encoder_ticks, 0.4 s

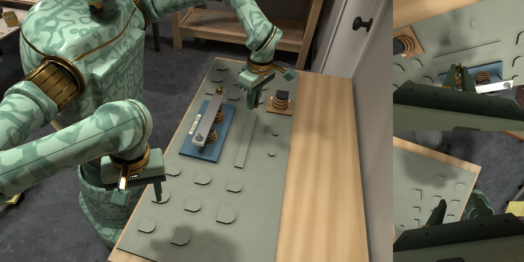R joints 140 81 -111 120 -122 127 -125, 398 -390 163, 0 0 -100, -87 -49 0, 60. L joints 125 7 -113 72 147 -96 59, 563 25 135, 0 1 -100, -46 -89 -1, 15. Torso joints 240. Base. Camera 613 -673 686, -22 68 -70, 95 31 0
3647,2970,783,3413,664,3491,621,60,3476,2125,761,2866,3724,960,2721,15,240,0,0,2048

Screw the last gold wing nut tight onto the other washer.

3655,2972,787,3416,661,3502,617,60,3523,2084,761,2919,3754,990,2989,7,237,0,0,2048
